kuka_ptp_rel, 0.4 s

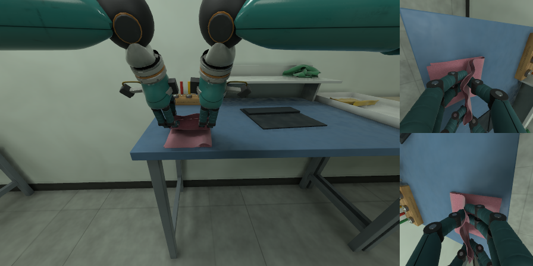R joints 79 33 -67 95 48 -80 -103, 556 -17 912, 50 8 -86, -87 3 -50, 0, tips 0 -8 146, 12 5 147, -12 6 149. L joints 74 44 -64 101 50 -76 -110, 558 78 911, 50 -10 -86, 86 -3 50, 0, tips 0 6 146, 12 -6 148, -12 -6 148. Torso joints 481. Base. Head 0 28. Camera 199 0 1063, 88 0 -48, 0 -100 0

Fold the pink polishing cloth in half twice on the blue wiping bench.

R: PTP_REL {A1 -3.23, A2 0.57, A3 -3.27, A4 6.23, A5 -9.39, A6 0.00, A7 6.41}
L: PTP_REL {A1 -3.88, A2 0.96, A3 -2.20, A4 6.03, A5 -9.43, A6 0.98, A7 5.90}
